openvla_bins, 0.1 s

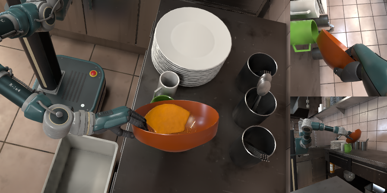R -18 108 867, 66 64 39, 69 -72 2, 0, tips 16 45 123, 20 57 124, 5 58 125, -12 57 121, -27 63 108. Camera 1485, 8 -45 -89

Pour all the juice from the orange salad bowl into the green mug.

128 126 127 123 128 127 0 128 128 128 128 128 128 128 128 128 128 128 128 128 128 128
